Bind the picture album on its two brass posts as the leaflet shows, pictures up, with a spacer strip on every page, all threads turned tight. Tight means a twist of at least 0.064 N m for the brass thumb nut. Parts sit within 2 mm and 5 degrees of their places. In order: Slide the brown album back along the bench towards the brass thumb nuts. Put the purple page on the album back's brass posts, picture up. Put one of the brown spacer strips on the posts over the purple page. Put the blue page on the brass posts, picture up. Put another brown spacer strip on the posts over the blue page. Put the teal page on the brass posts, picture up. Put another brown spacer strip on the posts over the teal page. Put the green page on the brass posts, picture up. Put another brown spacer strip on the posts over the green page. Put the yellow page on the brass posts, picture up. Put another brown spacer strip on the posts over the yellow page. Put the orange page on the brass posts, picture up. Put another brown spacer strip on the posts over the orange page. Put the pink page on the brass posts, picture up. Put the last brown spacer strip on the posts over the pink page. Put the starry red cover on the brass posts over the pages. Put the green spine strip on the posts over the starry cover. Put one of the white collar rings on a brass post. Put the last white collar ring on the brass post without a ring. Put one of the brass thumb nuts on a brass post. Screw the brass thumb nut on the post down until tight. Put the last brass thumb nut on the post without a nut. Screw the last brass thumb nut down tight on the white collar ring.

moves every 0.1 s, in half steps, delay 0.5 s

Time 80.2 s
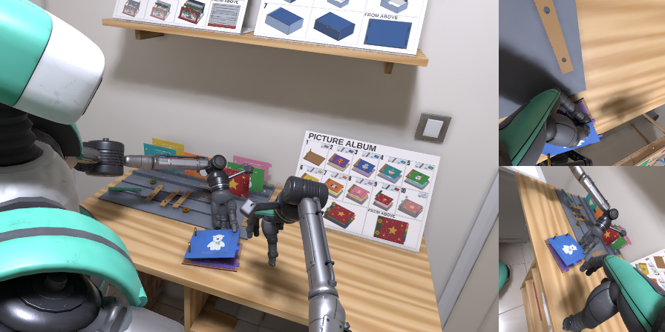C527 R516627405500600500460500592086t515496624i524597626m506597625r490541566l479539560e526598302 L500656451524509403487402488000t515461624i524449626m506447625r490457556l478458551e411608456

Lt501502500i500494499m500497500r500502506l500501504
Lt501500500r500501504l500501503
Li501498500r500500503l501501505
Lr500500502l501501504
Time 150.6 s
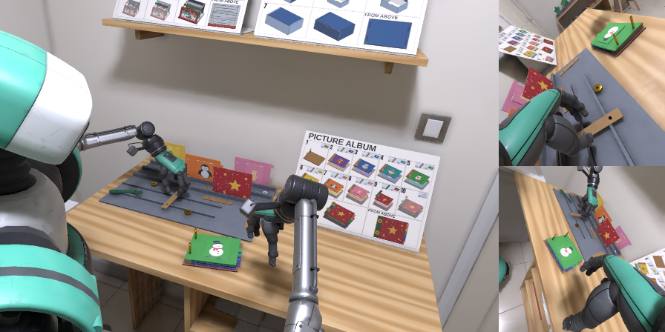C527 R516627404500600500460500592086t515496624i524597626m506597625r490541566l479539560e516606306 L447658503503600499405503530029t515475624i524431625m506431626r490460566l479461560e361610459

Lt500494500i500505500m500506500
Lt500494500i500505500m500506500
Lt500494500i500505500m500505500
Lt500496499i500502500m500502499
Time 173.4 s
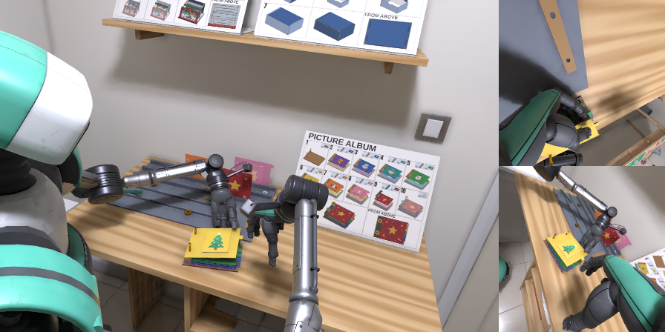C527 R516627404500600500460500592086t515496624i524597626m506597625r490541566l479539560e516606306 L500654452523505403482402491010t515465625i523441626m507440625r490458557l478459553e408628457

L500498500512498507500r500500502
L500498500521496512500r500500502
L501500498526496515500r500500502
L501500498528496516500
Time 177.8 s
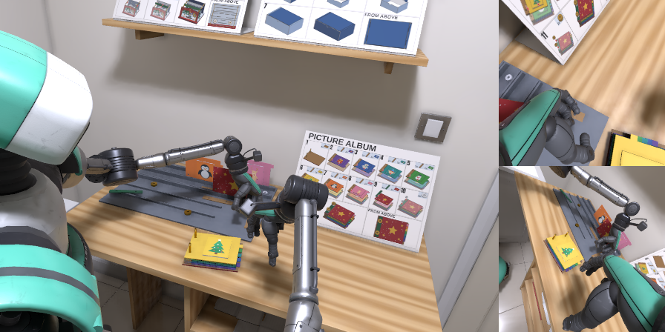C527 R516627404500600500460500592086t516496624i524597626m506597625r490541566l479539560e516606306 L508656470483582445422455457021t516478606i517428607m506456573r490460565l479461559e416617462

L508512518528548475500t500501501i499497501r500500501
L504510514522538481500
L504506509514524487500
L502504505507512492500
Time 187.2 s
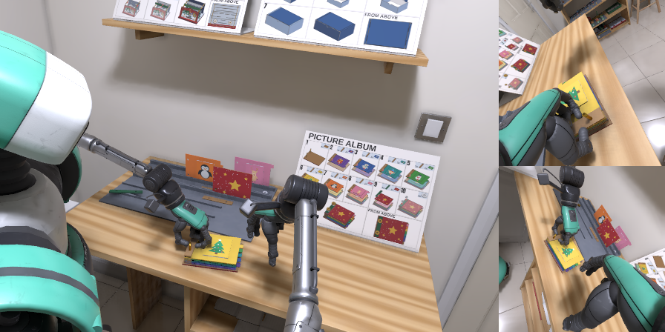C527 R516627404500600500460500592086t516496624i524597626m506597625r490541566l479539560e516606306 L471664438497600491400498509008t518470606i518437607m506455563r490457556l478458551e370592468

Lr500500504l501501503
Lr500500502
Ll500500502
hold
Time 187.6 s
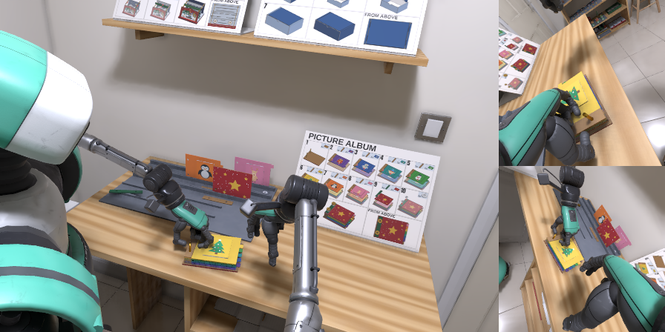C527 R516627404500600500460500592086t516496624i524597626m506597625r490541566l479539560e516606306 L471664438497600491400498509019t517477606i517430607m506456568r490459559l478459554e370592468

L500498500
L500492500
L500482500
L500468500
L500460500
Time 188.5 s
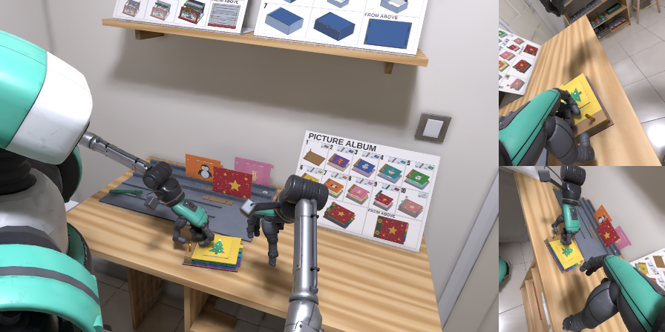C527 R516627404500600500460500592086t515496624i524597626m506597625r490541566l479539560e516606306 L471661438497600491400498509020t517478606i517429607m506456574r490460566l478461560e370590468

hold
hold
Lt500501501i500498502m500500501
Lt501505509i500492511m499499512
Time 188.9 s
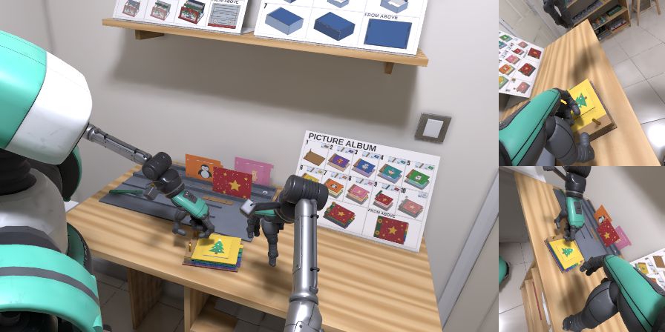C527 R516627404500600500460500592086t515496624i524597626m506597625r490541566l479539560e516606306 L471655438497600491400498509020t517478606i517429607m506456574r490460566l478461560e370585469

Lt502517516i501479517m498491532
Lt500527515i504472513m499462546
Lt500527507i505480505m501441535
Lt498516501i505492501m502457516
Lt498506499i503496499m502476501
Lt498503499i502497499m500490499
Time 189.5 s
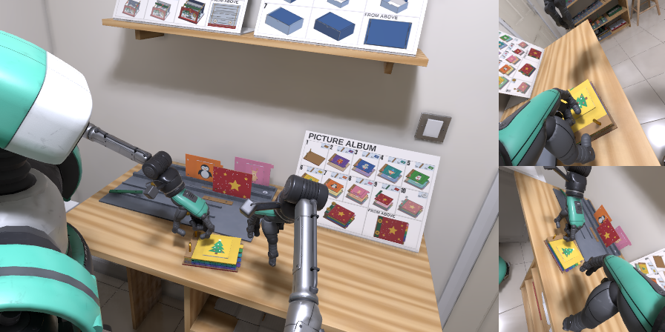C527 R516627404500600500460500592086t515496624i524597626m506597625r490541566l479539560e516606306 L471655438497600491400498509027t517481612i517422616m506457583r490460566l478461560e370585469

Lm500493500
hold
hold
hold
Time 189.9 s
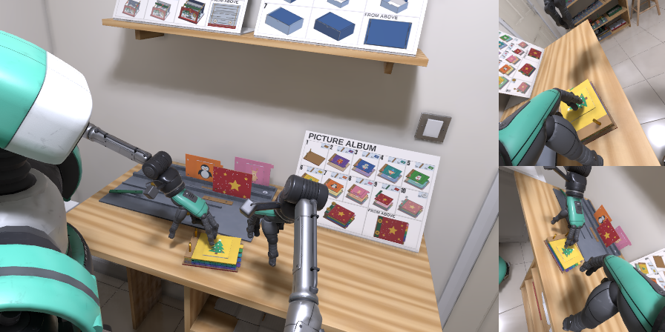C527 R516627404500600500460500592086t515496624i524597626m506597625r490541566l479539560e516606306 L471655438497600491400498509096t517510624i522397625m506402626r490460566l478461560e370585469

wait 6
L501492519499492497500t500492502i500507501m500503500
L501484539498480495500t500486502i500513501m500509500
L501474572496466491500t500484501i500515501m500512500
L500464597494452490500t500488500i500513500m500512500
L501458611493444489500t500490500i500512500m500512500
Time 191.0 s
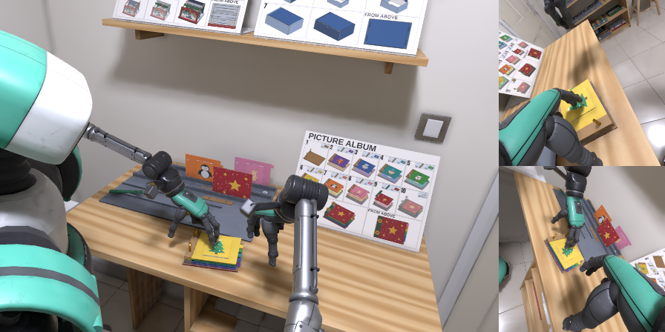C527 R516627404500600500460500592086t515496624i524597626m506597625r490541566l479539560e516606306 L471655438497600491400498509096t515512623i524394624m506393625r490460566l478461560e370585469

L501458616493442487500t500488500i500512500m500512500
L500458617495442488500t500487500i500512500m500512500
L501458616495442488500t500489500i500512500m500512500
L501458616495442488500t500491500i500511500m500512500
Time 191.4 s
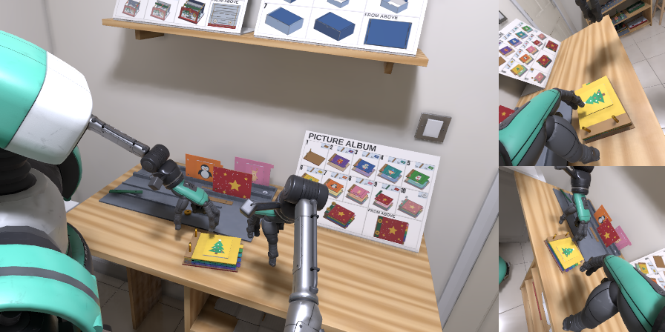C527 R516627404500600500460500592086t516496624i524597626m506597625r490541566l479539560e516606306 L472651449503599489400502491075t515497625i524410625m506404625r490460566l478461560e369575468

L502458614495442488500t500491500i500505500m500512500
L502458614495440488500t500500499m500501500
L502460614495442488500t500495499i500505499m500502499l500500499
L506466611494446490500t500499500i500502500m500503500l501500500
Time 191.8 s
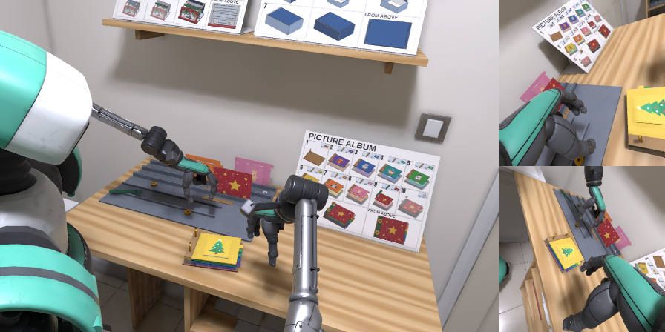C527 R516627404500600500460500592086t516496624i524597626m506597625r490541566l479539560e516606306 L473642474516598488414508450045t515483625i524425625m506420625r490460566l478461560e366564464

L510476609496452491500t500498500i500501500m500502500
L515498603497468494500t501492498i499504499m500505499r500500498l500500499
L520520594498482499500t500499500i500501500m500501500r500500501l500500501
L519528568t500495499i500502499m500503499r500500499l500500499
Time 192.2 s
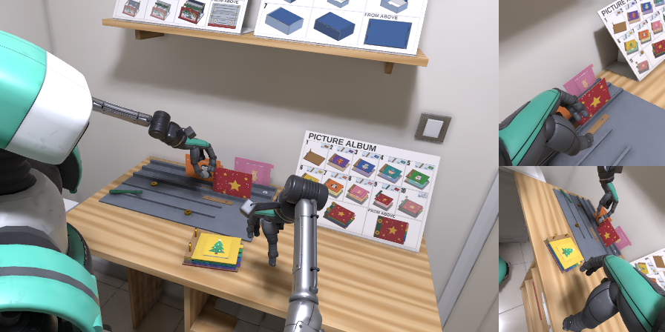C527 R516627404500600500460500592086t516496624i524597626m506597625r490541566l479539560e516606306 L474633499529595494444512418029t515476624i524433625m506429625r490460566l478461560e365567465

L516522541t499502501i501497501m500500501r500500501l500500501
L508512518t500499500i500499500m500501500l500500499
L502504504t500503501i500498501m500500501l500500501
hold
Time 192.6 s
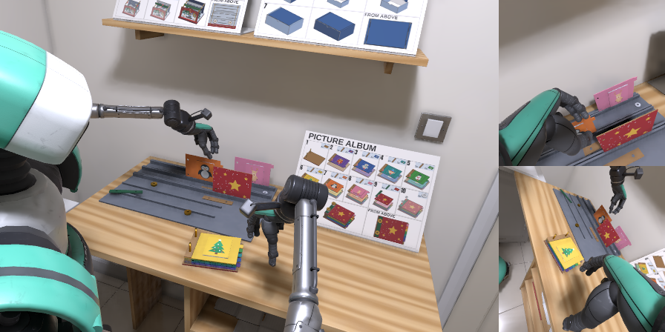C527 R516627404500600500460500592086t516496624i524597626m506597625r490541566l479539560e516606306 L477629522536593499471511405019t516470623i523437625m506434625r490460565l479461559e370584469

hold
L500508500
L500518500499500497500
L500530500
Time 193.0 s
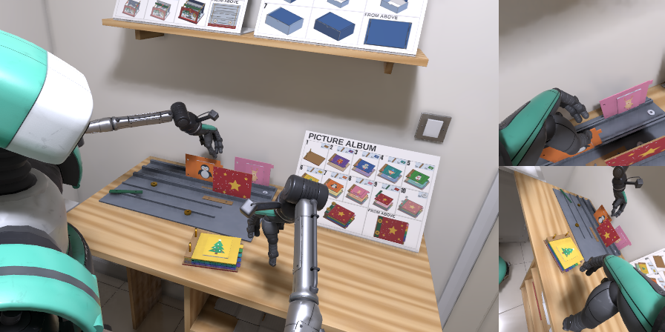C527 R516627404500600500460500592086t515496624i524597626m506597625r490541566l479539560e516606306 L479633531536593500473511404019t515470624i524436625m506435625r490460566l479461559e378597470

L500538500
L500534500501500498500
L498524499t500497500i500504500m500504500
L498510499t500495500i500506500m500506500
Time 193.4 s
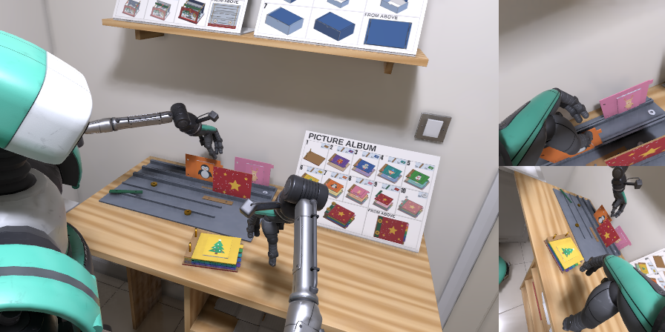C527 R516627404500600500460500592086t516496624i524597626m506597625r490541566l479539560e516606306 L480634531536593501473511404022t515472624i524435626m506435626r490460566l479461560e378597470

Lt500495500i500506500m500506500
Lt500496500i500506500m500506500
Lt500496500i500506500m500506500
Lt500496500i500506499m500506499
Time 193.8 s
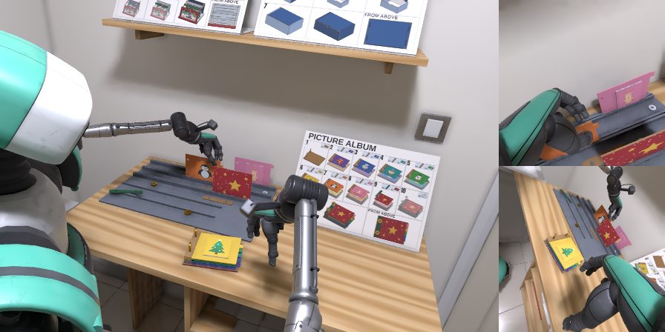C527 R516627404500600500460500592086t516496624i524597626m506597625r490541566l479539560e516606306 L480641531537593501473512404021t515472624i524435626m506435626r490460566l479461560e378599469

Lt500496500i500506499m500506499
Lt499495500i500501500m500501500
Lt499495500
Lt500498500i499502500m500502499
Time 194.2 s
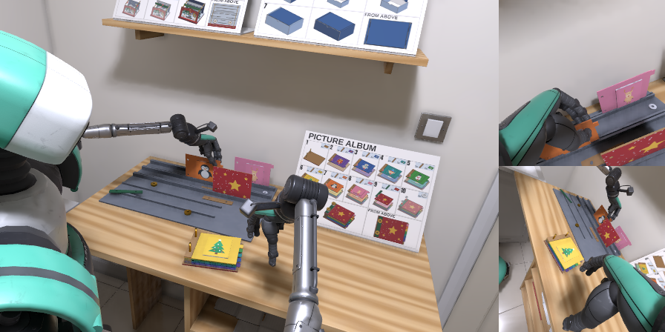C527 R516627404500600500460500592086t516496624i524597626m506597625r490541566l479539560e516606306 L479642531537593501473512404008t515466624i524443626m506443626r490460566l479461560e378599469

L500498500t501495498i499506498m500506497r500500499l500500499
L500492500t501489495i498509496m499509495r500500497l501500497
L501482498t502484493i497510496m499510495
L501466498r500500497l501499497
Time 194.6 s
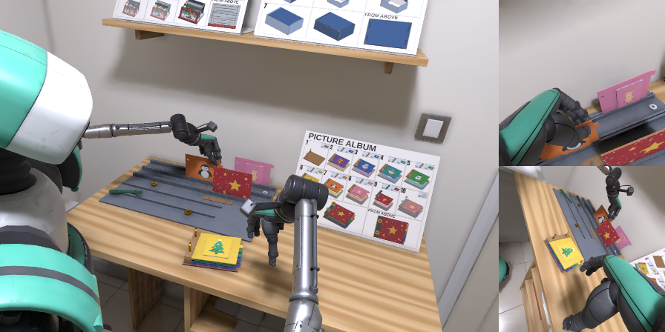C527 R516627405500600500460500592086t516496624i524597626m506597625r490541566l479539560e516606306 L480642531537593501473512404000t515461625i524446626m506446626r490460566l479461560e378599469

L499454497i498508497r500500497l501500497
L498458499l500500498
L500466500t502484494r500500497l500500498
L500480500
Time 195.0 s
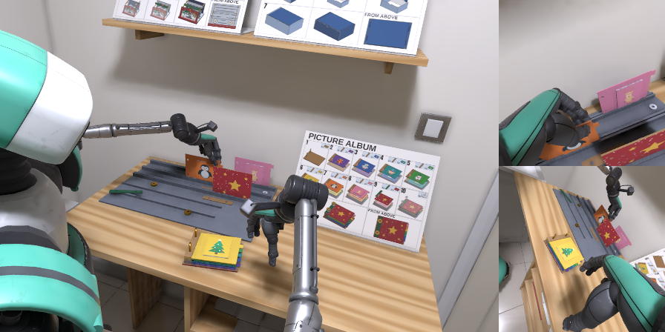C527 R516627405500600500460500592086t516496624i524597626m506597625r490541566l479539560e516606306 L479642531537593501473511404000t515460624i524448625m506448625r490460564l479461558e378599469

Lr499499497l500499498
L500498500
hold
L501498498r500499498l500499498
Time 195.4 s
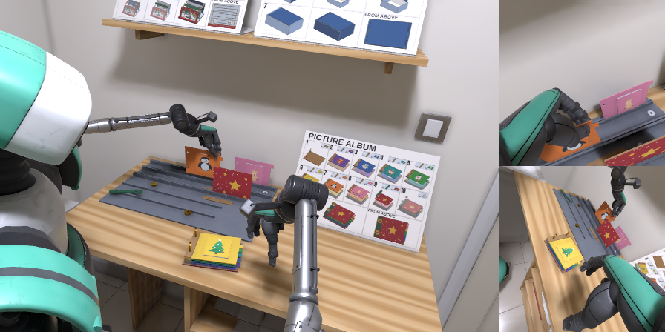C527 R516627404500600500460500592086t516496624i524597626m506597625r490541566l479539560e516606306 L479633531537593501473512404000t515460624i523448625m506448625r491460561l479461555e378597470

L502484492
L504466484
L510436471r500498499
L515414460
L517398454
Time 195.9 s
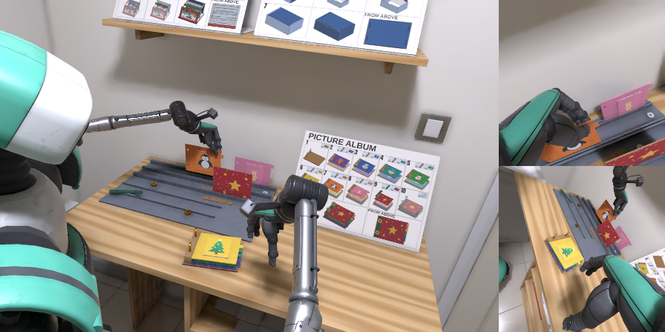C527 R516627404500600500460500592086t516496624i524597626m506597625r490541566l479539560e516606306 L480631531537593501473512404000t515460624i523448625m506448625r490459558l479459553e378597470

L519398451497500501500
L520418445490500501500
L523448439478500502500
L530494432463500504500e555514504
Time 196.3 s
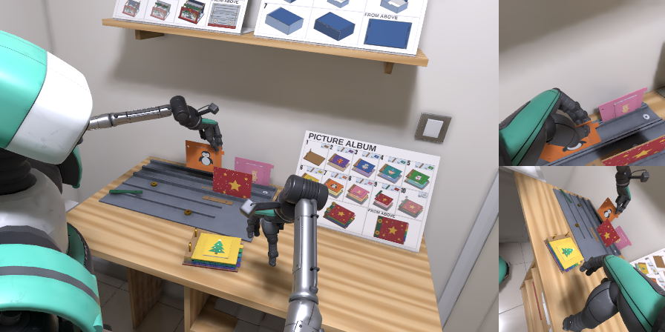C527 R516627405500600500460500592086t516496624i524597626m506597625r490541566l479539560e516606306 L481624528537593501473512404000t515460624i523448625m506448625r490458556l478459551e378595470

L533534425448500507500e555520501
L534560420438498508500
L533572418433498508500
L533574418433498508500
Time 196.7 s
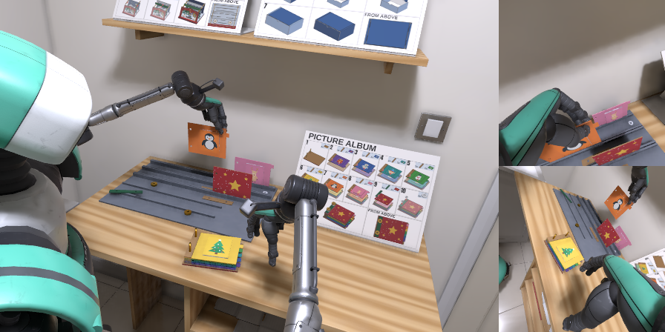C527 R516627404500600500460500592086t516496624i524597626m506597625r490541566l479539560e516606306 L484604517537593499473509404000t515460624i523448625m506448625r490457555l478459551e384596471

L533576418435498509500
L532576415435498509500
L532578415433498508500
L532580415433498508500
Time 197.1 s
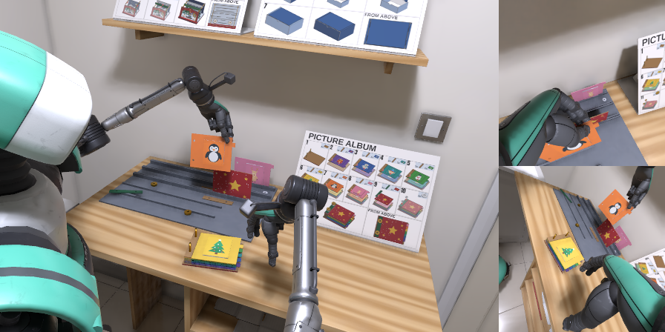C527 R516627404500600500460500592086t516496624i524597626m506597625r490541566l479539560e516606306 L490609500533588467475475407000t515460624i523448625m506448625r490457555l478459551e395600472

L532578415436498507500
L529576416439498507500
L527570419441498506500
L521554438455500507500
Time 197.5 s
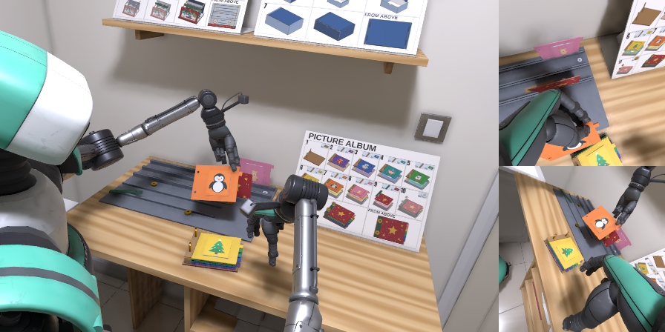C527 R516627404500600500460500592086t516496624i524597626m506597625r490541566l479539560e516606306 L497624481529564429479432430000t515460624i523448625m506448625r490457555l478459551e405609468

L514536460472500505500
L506516481487498502500
hold
L498498499500500500500
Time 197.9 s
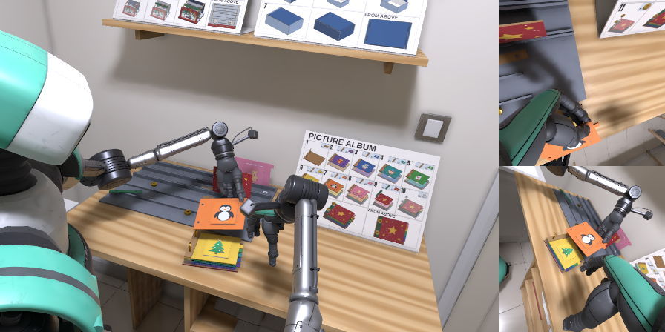C527 R516627404500600500460500592086t516496624i524597626m506597625r490541566l479539560e516606306 L504639462527525407485406470000t515460624i523448625m506448625r490457555l478459551e412621461

hold
L500500500
hold
L496500500
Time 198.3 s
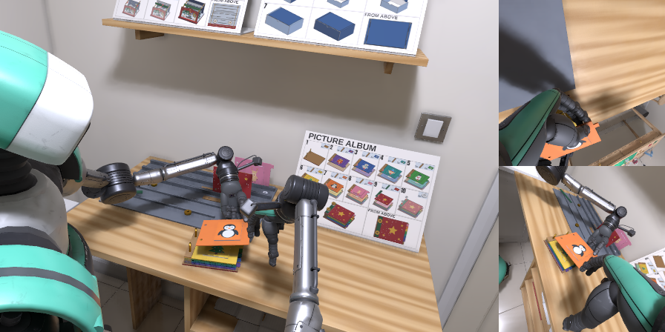C527 R516627404500600500460500592086t515496624i524597626m506597625r490541566l479539560e516606306 L507647452528503404488401493000t515460624i523448625m506448625r490457555l478459551e416627456

L487504499497502501500
L477510501496504502500
L469516501496506502500
L473518499496506502500
L485514498
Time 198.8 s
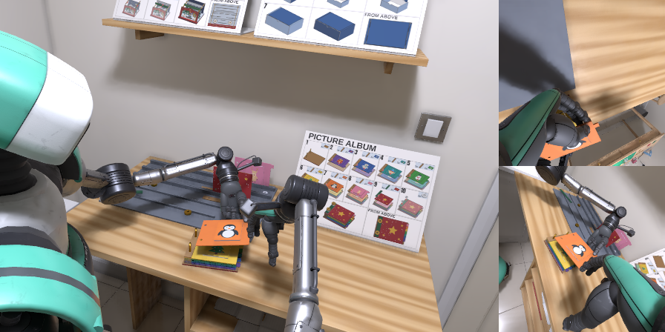C527 R516627404500600500460500592086t515496624i524597626m506597625r490541566l479539560e516606306 L507647452528503404488401493000t515460624i523448625m506448625r490457555l478459551e416627456

L494508499
hold
L500500500500502500500
hold
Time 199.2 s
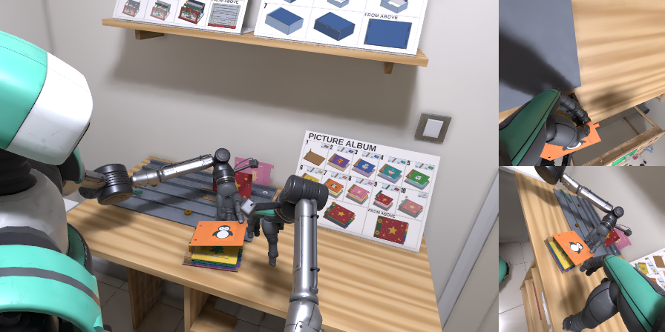C527 R516627404500600500460500592086t516496624i524597626m506597625r490541566l479539560e516606306 L503649452525502403489401495000t515460624i523448625m506448625r490457555l478459551e413628456

hold
hold
L499500497
L499504497
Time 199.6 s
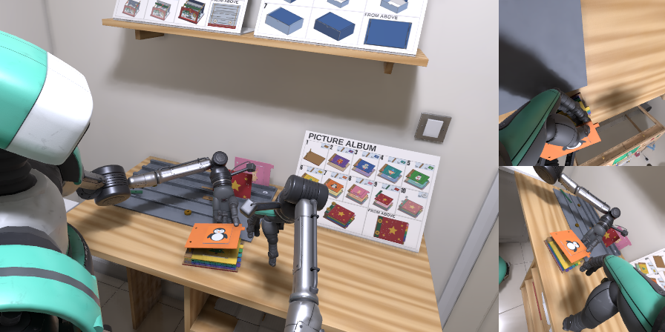C527 R516627404500600500460500592086t515496624i524597626m506597625r490541566l479539560e516606306 L501651452524501403490401497000t515460624i523448625m506448625r490457555l478459551e412628456

L498506499
L500508500
L500508500
hold
L498502499
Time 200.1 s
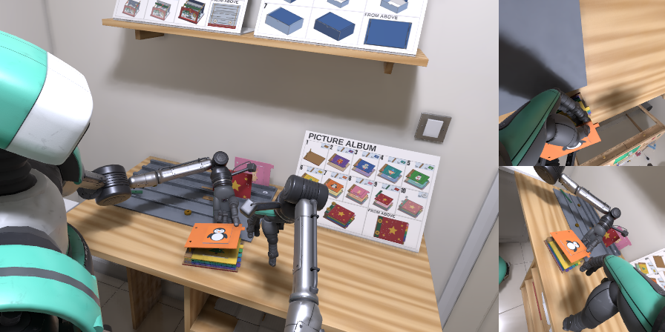C527 R516627404500600500460500592086t516496624i524597626m506597625r490541566l479539560e516606306 L501651452523501403490401497000t515460624i523448625m506448625r490457555l478459551e413628456

hold
hold
hold
hold
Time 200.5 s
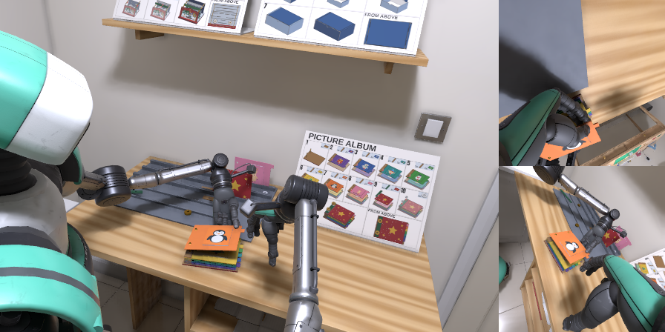C527 R516627404500600500460500592086t516496624i524597626m506597625r490541566l479539560e516606306 L501653452523501403490401497000t515460624i523448625m506448625r490457555l478459551e413629456

hold
L500498500501500498500
L500498500505500496500
L498500499507500492500
L497500498509500489500
L498500499508500491500e479498504
L498498499506500494500t502488495i499505498m499506497
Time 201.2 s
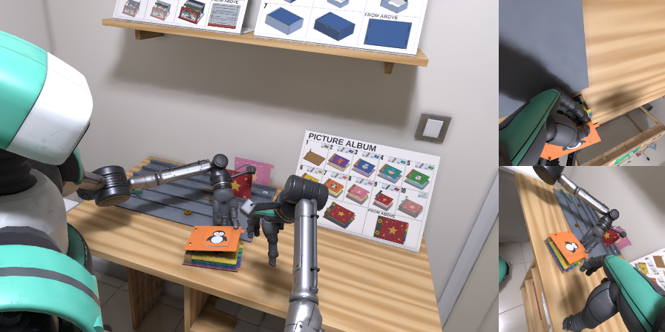C527 R516627404500600500460500592086t516496624i524597626m506597625r490541566l479539560e516606306 L501653452523501403490401497000t515460624i523448625m506448625r490457555l478459551e413629456

L500498500505500496500t501496499i500502499m500502499
Lt500501500i500499500m500499500
Lt500501500i500499500m500499500
Lt500501500i500498500m500498500
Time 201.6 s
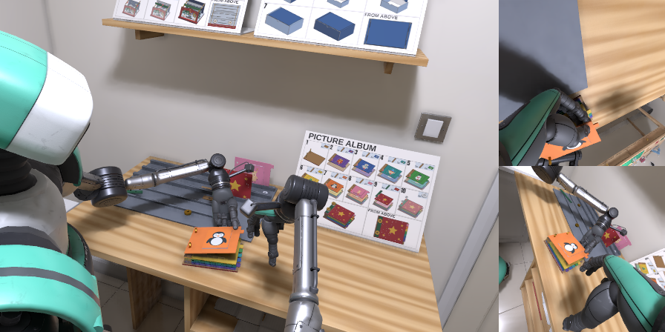C527 R516627404500600500460500592086t515496624i524597626m506597625r490541566l479539560e516606306 L500654452523504403484402492000t515460624i523448625m506448625r490457555l478459551e410629456

Lt500502500i500498500m500498500
Lt500505500i500494500m500494500r500501501l500501501
Lt500504500r500501502l501503503
Lt500502500r500501505l501502505
Lr500501504
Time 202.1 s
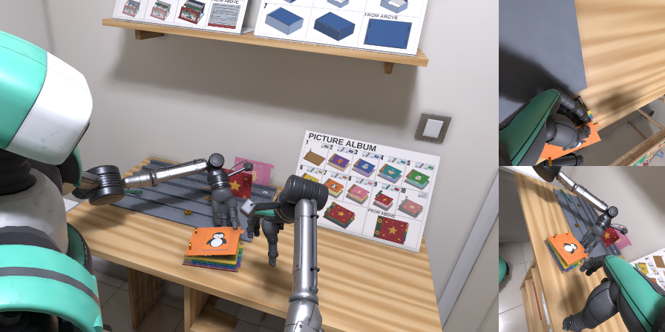C527 R516627404500600500460500592086t516496624i524597626m506597625r490541566l479539560e516606306 L500653452523507403481402489000t515462624i524447626m506447626r490457555l478459551e408629457

Lr500501506
Lr500501505l500500504
Lr500501504
Ll500500502
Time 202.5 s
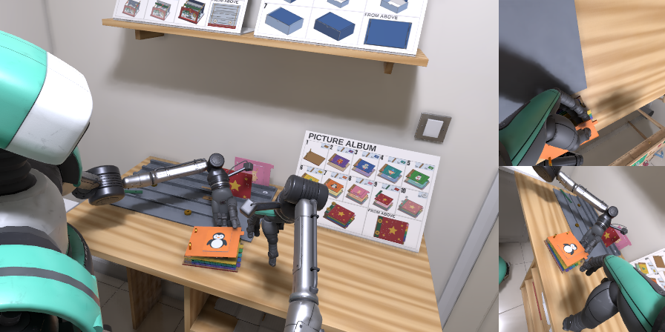C527 R516627404500600500460500592086t516496624i524597626m506597625r490541566l479539560e516606306 L500653452523506403481402489009t515466624i524442625m506441626r490458557l478460552e408629457

L498500499502498501500r500500501l500500501
L498500499507498504500
L500500500514498508500
L500500500522496515500
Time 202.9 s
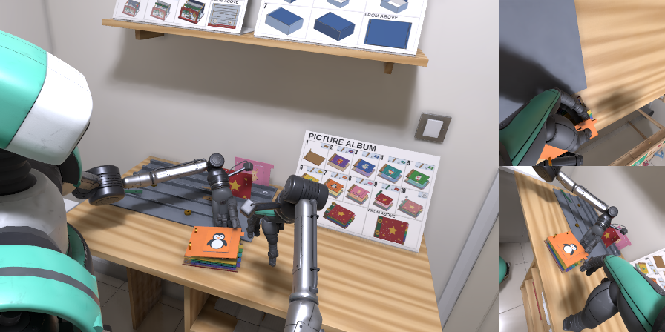C527 R516627404500600500460500592086t516496624i524597626m506597625r490541566l479539560e516606306 L500653452523506403481402489011t515466624i524440626m506440626r490459564l479461557e408629457

L501500498528496516500
L503500499530496517500
L503496506528496516500
L503492515521496512500
